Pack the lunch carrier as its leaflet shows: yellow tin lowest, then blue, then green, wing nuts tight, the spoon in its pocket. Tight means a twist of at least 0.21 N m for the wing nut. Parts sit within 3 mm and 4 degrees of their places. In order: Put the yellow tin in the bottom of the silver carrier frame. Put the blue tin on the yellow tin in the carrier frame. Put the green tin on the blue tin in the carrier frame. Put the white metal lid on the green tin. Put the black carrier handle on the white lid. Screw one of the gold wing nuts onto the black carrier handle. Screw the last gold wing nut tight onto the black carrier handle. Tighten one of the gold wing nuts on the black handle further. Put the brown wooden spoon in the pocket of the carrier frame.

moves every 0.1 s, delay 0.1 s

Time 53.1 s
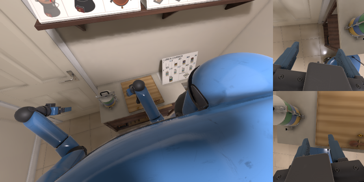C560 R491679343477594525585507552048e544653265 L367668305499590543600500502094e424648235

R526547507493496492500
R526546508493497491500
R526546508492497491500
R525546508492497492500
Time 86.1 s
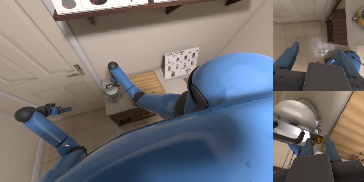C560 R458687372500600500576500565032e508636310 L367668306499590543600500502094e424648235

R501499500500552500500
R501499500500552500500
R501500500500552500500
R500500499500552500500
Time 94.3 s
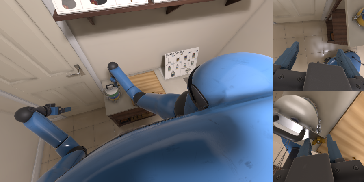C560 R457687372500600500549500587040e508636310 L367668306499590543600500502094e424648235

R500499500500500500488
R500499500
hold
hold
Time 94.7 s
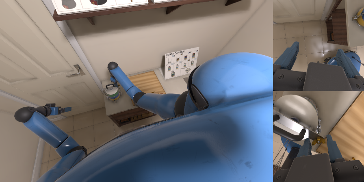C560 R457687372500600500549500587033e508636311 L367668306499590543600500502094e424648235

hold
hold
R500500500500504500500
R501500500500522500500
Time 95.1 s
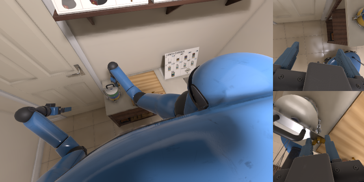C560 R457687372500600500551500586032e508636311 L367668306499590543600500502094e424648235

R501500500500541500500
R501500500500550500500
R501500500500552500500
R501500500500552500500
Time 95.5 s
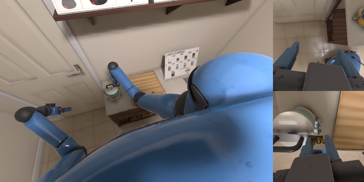C560 R458687372500600500594500533032e508636310 L367668306499590543600500502094e424648235

R501500500500552500500
R500500500500552500500
R500500499500552500500
R500500499500552500500
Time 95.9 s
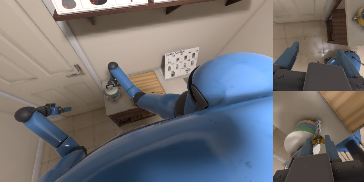C560 R458687372500600500590500456032e508636310 L367668306499590543600500502094e424648235

R500500499500552500500
R500500499500552500500
R500500499500552500500
R500500499500552500500
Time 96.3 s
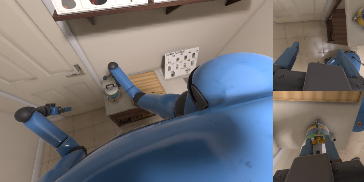C560 R458687372500600500532500405032e508636310 L367668306499590543600500502094e424648235

R500500500500552500500
R500500500500552500500
R500500500500548501514
R500500500500530501508
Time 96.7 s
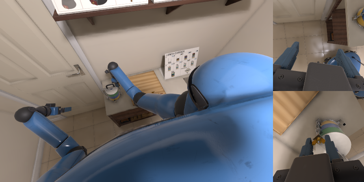C560 R458687372500600500458500409032e508637310 L367668306499590543600500502094e424648235

hold
hold
R500500500500500500500
hold
hold
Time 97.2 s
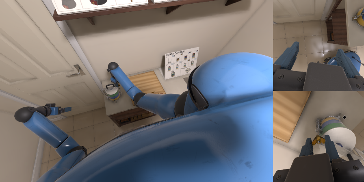C560 R458687372500600500450500414032e508637310 L367668306499590543600500502094e424648235

hold
hold
hold
hold
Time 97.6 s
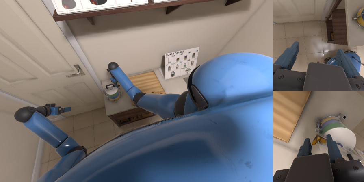C560 R458687372500600500450500414040e508637310 L367668306499590543600500502094e424648235

R500493500
R502487499500499500508
R512490496504491501500
R525499493508482503500
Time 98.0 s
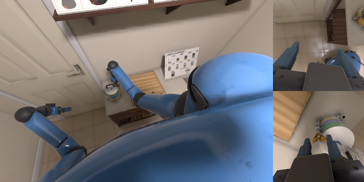C560 R460684371499600502455502411040e510638308 L367668306499590543600500502094e424648235

R536505490511476504500
R542508490512471504500
R545508492511469501500
R545506495510469498500
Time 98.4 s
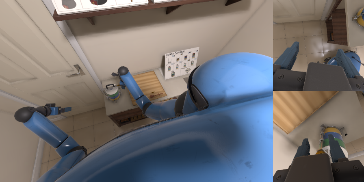C560 R477686368490598517494516401048e526649293 L367668306499590543600500502094e424648235

R546504499509468494500
R548504502508468492500
R548508504507469492500
R547512505505470492500
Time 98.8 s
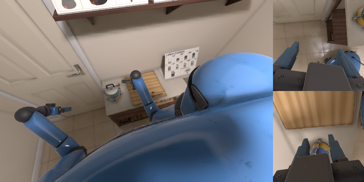C560 R498689368489597524541526413048e536652283 L367668306499590543600500502094e424648235

R541515504502469493500
R535518504498467493500
R535523505496466492500
R536526507496467493500
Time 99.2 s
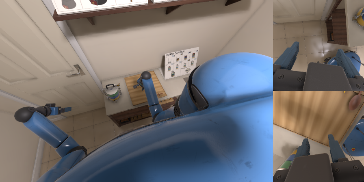C560 R515697370489598517580519443048e538652283 L367668306499590543600500502094e424648235

R538528507497467493500
R539528507497467493500
R539528507497467493500
R538528507496467493500
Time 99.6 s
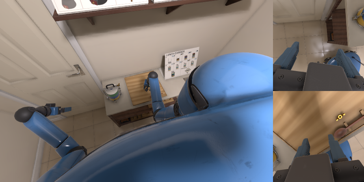C560 R531710373492599507599509488048e541651290 L367668306499590543600500502094e424648235

R536526507497469493500
R532522506497473494500
R522515504498481495500
R512508503499489497500
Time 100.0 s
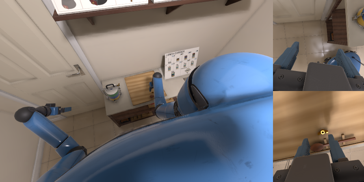C560 R545720376499600500596501527048e543649297 L367668305499590543600500502094e424648235

R506503501500495499500
hold
hold
hold
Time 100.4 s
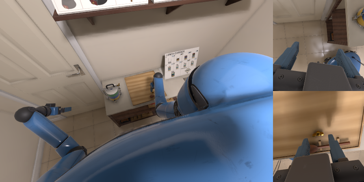C560 R546720376500600500595500532048e543649298 L367668306499590543600500502094e424648235

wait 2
R499500500
R499500501
hold
R500500500
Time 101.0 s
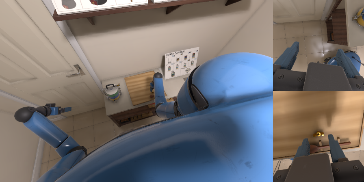C560 R546721377500600500595500531048e543649298 L367668306499590543600500502094e424648235

hold
hold
R500505499
R500510499
R500513500500499500500
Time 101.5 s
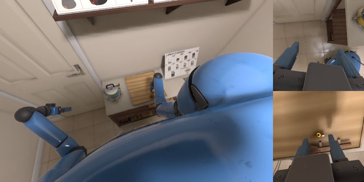C560 R546723376500600500595500531048e543649298 L367668306499590543600500502094e424648235

R500514500
R500513500
R500510500
R501508500
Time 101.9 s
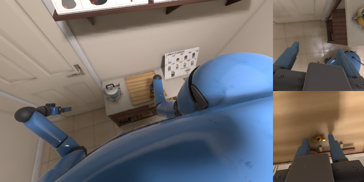C560 R546729376500600499595500532048e543648300 L367668306499590543600500502094e424648235

R501507500
hold
hold
R500500499500500499460
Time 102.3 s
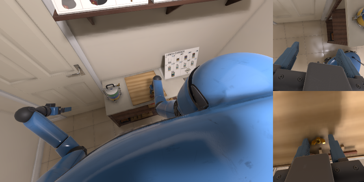C560 R546730376500600500595500532048e543648300 L367668306499590543600500502094e424648235

R500500499500500499460
R499500500500500500460
hold
hold
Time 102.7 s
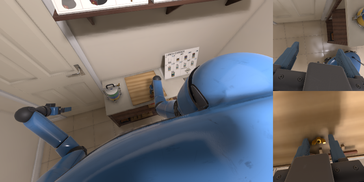C560 R546731376500600500595500532034e543648300 L367668306499590543600500502094e424648235

R501499500500500500466
hold
R500500500
hold
hold
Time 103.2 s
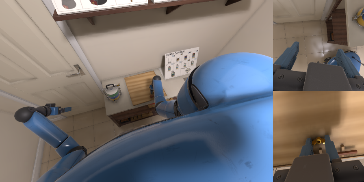C560 R546731376500600500595500532032e543648300 L367668306499590543600500502094e424648235

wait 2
R500493499
R499485499
R493478498501499500500
R486472497502497501500
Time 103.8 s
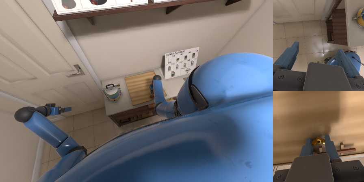C560 R545726376500600500595500532032e542649298 L367668306499590543600500502094e424648235

R478471494503494501500
R470472493504491501500
R463471491504489501500
R458468490504488502500
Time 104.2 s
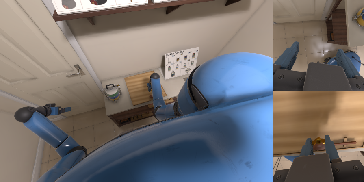C560 R535714374499600506591499542032e540651290 L367668306499590543600500502094e424648235

R456466490505487502500
R456466490506487502500
R456466490505488502500
R456466490505488502500
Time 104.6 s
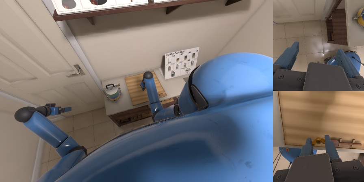C560 R516699369495599513581496558032e538652284 L367668306499590543600500502094e424648235

R454467491505488502500
R453469491506487502500
R451472491506486502500
R449475491505486502500
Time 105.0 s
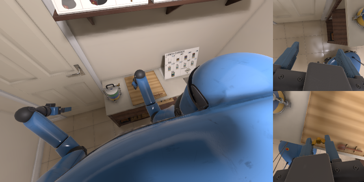C560 R496685365490597520569492572032e534652284 L367668306499590543600500502094e424648235

R448479491502487500500
R447483491499488498500
R446487492497488498500
R446491492496488497500
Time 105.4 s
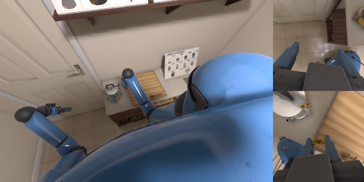C560 R473676361487597520554490584032e524649292 L367668306499590543600500502094e424648235

R446495492496489497500
R445497492497489497500
R445498493497488497500
R446499493496488497500
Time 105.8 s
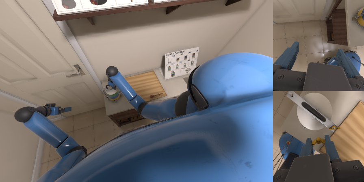C560 R449674357490599513538492592032e508641299 L367668306499590543600500502094e424648235

R452501495496488497500
R459503499496488497500
R466507506496491496500
R472510512496494495500
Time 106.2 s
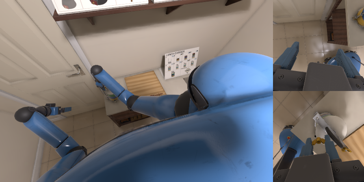C560 R429676356494600505520497598032e493630307 L367668306499590543600500502094e424648235

R482509511497496495500
R491506508498497497500
R497503504
R500501502
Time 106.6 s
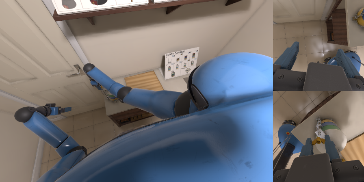C560 R421679360500600500515500599032e485620312 L367668306499590543600500502094e425648235

R501500500500500500500
hold
R501500500
R501504500
